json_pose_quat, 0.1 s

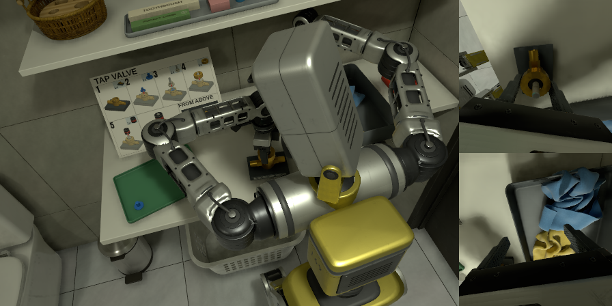R 559 -188 160, 0 0 -100, 0 -100 0, 110. L 360 36 81, 0 0 -100, 85 -52 0, 55. Base. Camera -316 257 931, 64 -10 -76, -31 -94 -14
{"right": {"position": [0.559, -0.188, 0.160], "rotation": [0.000, -1.000, 0.000, 0.000], "gripper": 0.110}, "left": {"position": [0.360, 0.036, 0.081], "rotation": [0.002, 0.871, 0.491, 0.001], "gripper": 0.055}, "base": [0.000, 0.000, 0.000]}

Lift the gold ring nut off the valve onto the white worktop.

{"left": {"position": [0.359, 0.036, 0.105], "rotation": [0.002, 0.894, 0.448, 0.001], "gripper": 0.045}}
